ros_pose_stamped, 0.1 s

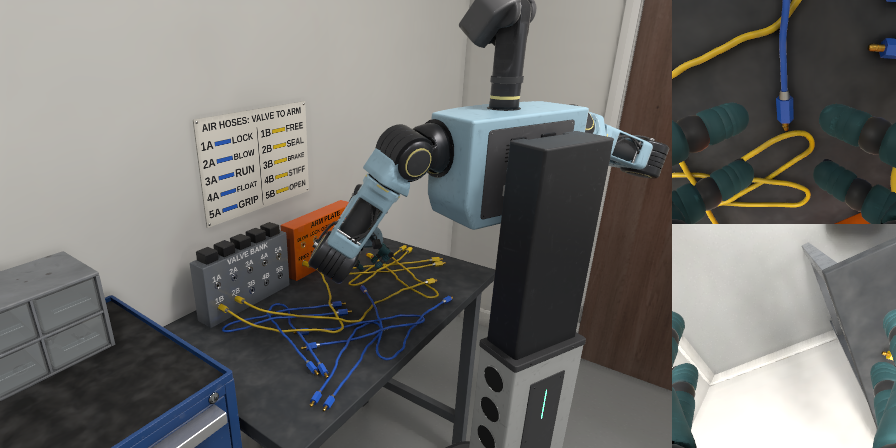R 302 -365 1031, 0 0 -100, 0 100 0, 112, tips 19 -66 131, 19 66 131, -19 66 131, -19 -66 131. L 356 156 910, -1 1 -100, 22 98 1, 34, tips 19 25 109, 19 -25 109, -19 -25 109, -19 25 109. Base. Camera -719 779 1549, 83 -41 -37, -45 -90 -2
right_pose: {position: {x: 0.3018, y: -0.3650, z: 1.0311}, orientation: {x: -0.002, y: 1.000, z: 0.001, w: 0.001}}
right_gripper: {position: 0.1117}
right_thumb: {thumb_x: 0.0186, thumb_y: -0.0660, thumb_z: 0.1311}
right_index: {index_x: 0.0186, index_y: 0.0659, index_z: 0.1311}
right_middle: {middle_x: -0.0186, middle_y: 0.0659, middle_z: 0.1311}
right_ring: {ring_x: -0.0186, ring_y: -0.0659, ring_z: 0.1311}
left_pose: {position: {x: 0.3560, y: 0.1565, z: 0.9104}, orientation: {x: -0.110, y: -0.994, z: -0.003, w: 0.004}}
left_gripper: {position: 0.0338}
left_thumb: {thumb_x: 0.0186, thumb_y: 0.0249, thumb_z: 0.1091}
left_index: {index_x: 0.0186, index_y: -0.0251, index_z: 0.1094}
left_middle: {middle_x: -0.0186, middle_y: -0.0249, middle_z: 0.1091}
left_ring: {ring_x: -0.0186, ring_y: 0.0249, ring_z: 0.1091}
base: {forward: 0.0000, left: 0.0000, turn_left: 0.000}

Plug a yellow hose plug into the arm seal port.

right_pose: {position: {x: 0.3018, y: -0.3652, z: 1.0310}, orientation: {x: -0.002, y: 1.000, z: 0.001, w: 0.001}}
right_thumb: {thumb_x: 0.0186, thumb_y: -0.0658, thumb_z: 0.1312}
right_index: {index_x: 0.0186, index_y: 0.0657, index_z: 0.1312}
right_middle: {middle_x: -0.0186, middle_y: 0.0657, middle_z: 0.1312}
right_ring: {ring_x: -0.0186, ring_y: -0.0657, ring_z: 0.1312}
left_pose: {position: {x: 0.3575, y: 0.1566, z: 0.8981}, orientation: {x: -0.106, y: -0.994, z: -0.002, w: 0.001}}
left_gripper: {position: 0.0315}
left_thumb: {thumb_x: 0.0186, thumb_y: 0.0229, thumb_z: 0.1081}
left_index: {index_x: 0.0186, index_y: -0.0231, index_z: 0.1084}
left_middle: {middle_x: -0.0186, middle_y: -0.0219, middle_z: 0.1081}
left_ring: {ring_x: -0.0186, ring_y: 0.0219, ring_z: 0.1081}
base: {forward: 0.0001, left: 0.0001, turn_left: 0.000}
